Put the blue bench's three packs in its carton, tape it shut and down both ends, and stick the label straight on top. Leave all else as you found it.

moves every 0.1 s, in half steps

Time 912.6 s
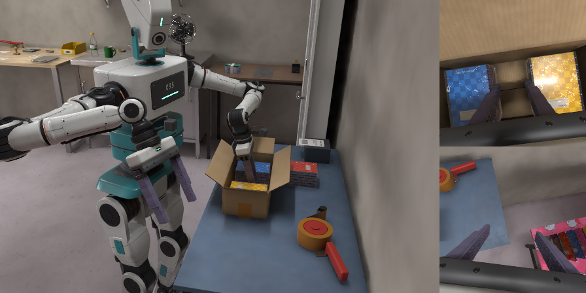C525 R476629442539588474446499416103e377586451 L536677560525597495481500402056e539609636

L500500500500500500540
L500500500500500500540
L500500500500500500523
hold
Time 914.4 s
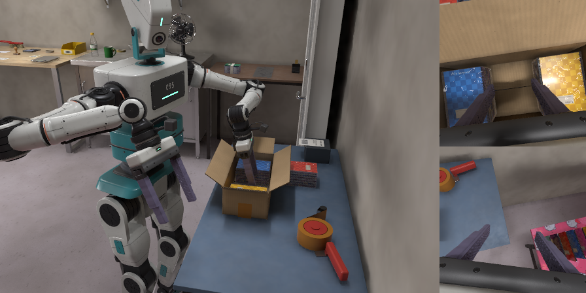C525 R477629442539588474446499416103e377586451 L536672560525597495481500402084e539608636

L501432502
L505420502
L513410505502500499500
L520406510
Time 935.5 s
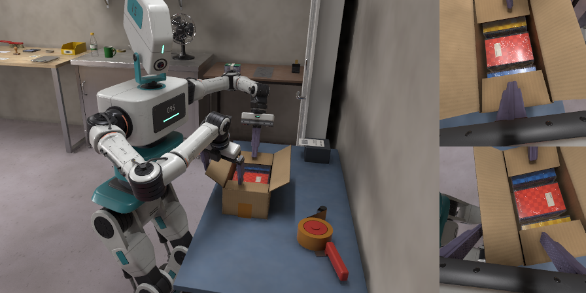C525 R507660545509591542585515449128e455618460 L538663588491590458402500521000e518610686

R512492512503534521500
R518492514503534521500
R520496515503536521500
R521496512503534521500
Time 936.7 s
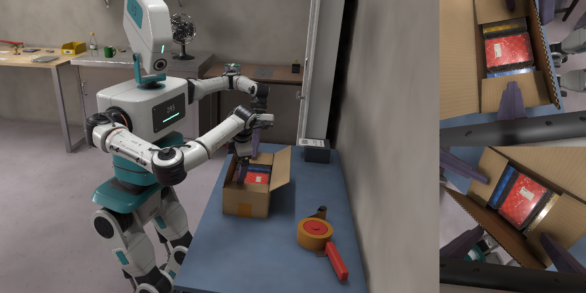C525 R517656552492589544519545413128e469613472 L538663587491590458402500521000e518610686

R525498501500532524500
R526500499500532522500
R523500498500526518500
R518502496500520513500
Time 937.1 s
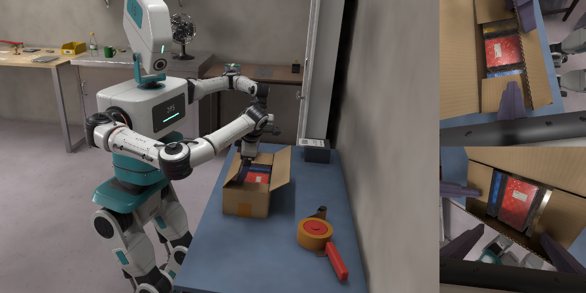C525 R521655552486588546494546411128e472611477 L538663587492590458402500521000e518610686

R513504496499512507500
hold
hold
R511502495489504496500 L503484507
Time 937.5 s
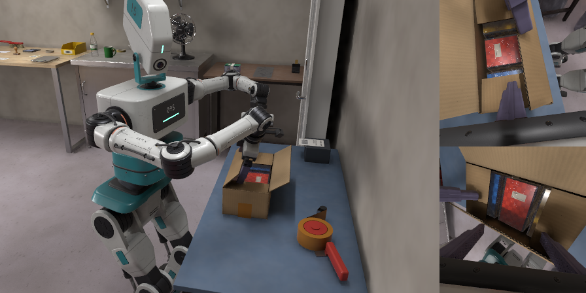C525 R522655552484587547491546412128e473612478 L538663587492590458402500521000e518610686

R514498493481498493500 L503460510
R515496495474490492500 L504432513
R516494492471484490500 L508412512
R516494492468482489500 L518406505503500501500
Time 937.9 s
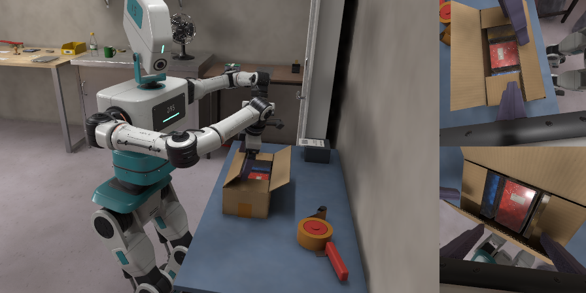C525 R524654552485594532502532405128e477605484 L539649590492591458402500520000e518607685

R518492491468482489500 L531412496504500500500
R516492492469484486500 L558438481509500500500e551476440
R514490493470486483500 L583466469513500498500e558478426
R512488497472492478500 L595486468510500497500e550484427
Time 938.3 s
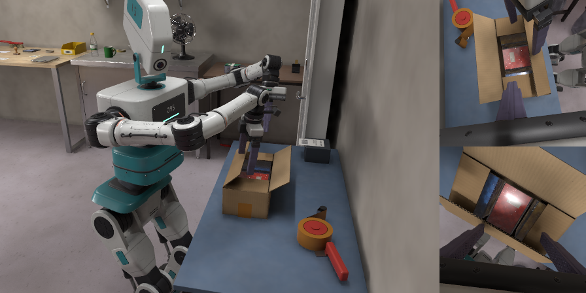C525 R526651552492599509518510402128e480597493 L550635586492593464402499520000e528603673

R509486500474498473500 L601498470505500497500
R505484502474500468500 L603508475
R504484505476498467500 L601516478
R504482505476498469500 L582538485
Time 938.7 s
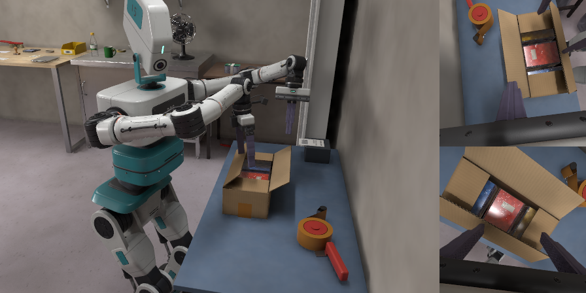C525 R527648553514599490520488403128e480589495 L572635580491594466402499521000e536601658

R504482505476500469500 L557562490
R506486504484498468500 L530580497
R508490503493492466500 L507580501
R507492501499488465500 L477550507
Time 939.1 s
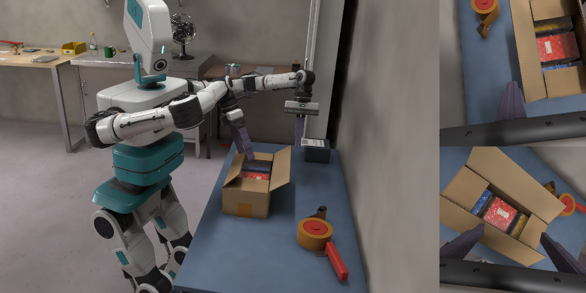C525 R527645554537591480519472406128e478583496 L579650579492594466402499521000e537607657

R508494503503488465500 L451512513
R508494503503488465500 L436478515
R507494501504488467500 L422472517
R505494502504490471500 L411486518504502505500e479492539
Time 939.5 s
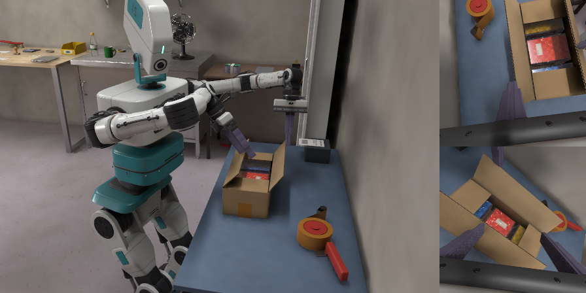C525 R528644555561579488521469407128e475582490 L568646581495593465402502519000e533607666

R504496500502492481500 L407508518e477498540
R504498498500496491500 L421524516e473502542
R504502498500500496500 L434542514
R506512499507500497500 L451550513
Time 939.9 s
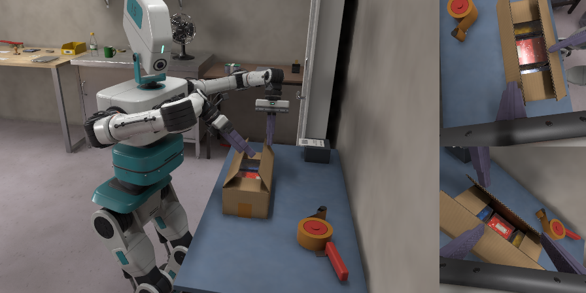C525 R528644556569572492522468408128e474583488 L551649585494594466402501520000e527607675

R511524499516500497500 L467554509
R515536499523500498500 L481552507
R517544503527498496500 L491546504
R516544510524500491500 L499532503
